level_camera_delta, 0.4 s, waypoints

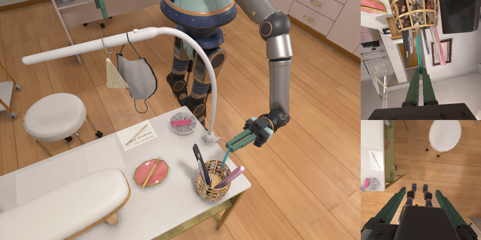R -312 427 875, 0 100 0, -49 0 87, 80. L 149 559 331, -80 -14 -58, 59 -6 -80, 7. Camera 793, 0 79 61, 100 0 0

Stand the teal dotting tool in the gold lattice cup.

R500500500 L499537497503485504493
